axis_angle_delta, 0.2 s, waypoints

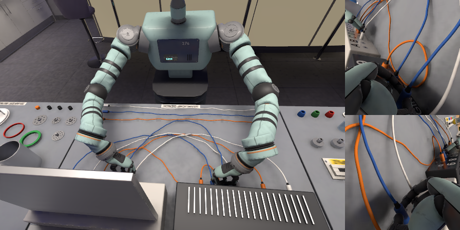R 644 -172 36, 40 -16 -90, -2 98 -19, 3, tips 14 27 90, 16 49 92, 5 38 53. L 653 183 38, 33 18 -93, -1 98 18, 2, tips 16 -28 90, 16 -48 92, 6 -38 53. Base. Camera 858 59 634, -65 -10 -75, -8 99 -6

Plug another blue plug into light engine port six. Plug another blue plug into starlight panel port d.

right position: 0.1 0.0 -0.1; rotation: 0.21 0.97 0.11 0.1; gripper: 0.0; thumb: 0.1 0.5 -0.1; index: 0.1 -0.5 -0.2; middle: 0.0 0.0 0.0
left position: 0.4 0.0 -0.1; rotation: 0.79 0.03 0.62 0.4; gripper: 0.0; thumb: 0.1 -1.6 -0.8; index: 0.3 1.3 -0.8; middle: 0.0 0.0 0.0
base: 0.0 0.0 0.0
